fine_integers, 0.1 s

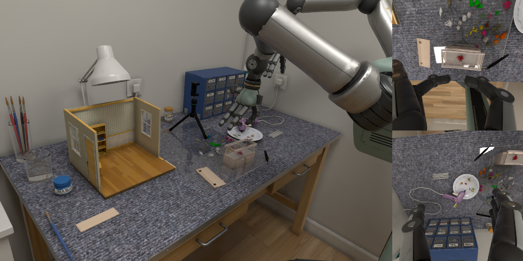R 565 -146 336, 0 0 -100, 0 100 0, 126, tips 0 -75 145, 23 74 147, 0 74 147, -23 74 147. L 481 157 175, 0 7 -100, -11 -99 -7, 23, tips 0 21 129, 23 -101 130, 0 -20 131, -23 -103 129. Camera -62 988 573, 63 -66 -41, -70 -71 8
56502,-14586,33582,-10,-31395,28,12610,0,-7531,14509,2303,7364,14674,0,7364,14674,-2303,7364,14674,48135,15692,17482,-30692,1738,-1,2348,0,2121,12876,2303,-10139,13034,0,-1997,13073,-2303,-10267,12915

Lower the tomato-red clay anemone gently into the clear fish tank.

56540,-14571,33561,-8,-31405,24,12610,0,-7528,14510,2303,7360,14675,0,7360,14675,-2303,7360,14675,48225,15655,17935,-30680,1740,56,2356,0,2105,12882,2303,-10225,12972,0,-2008,13065,-2303,-10210,12929
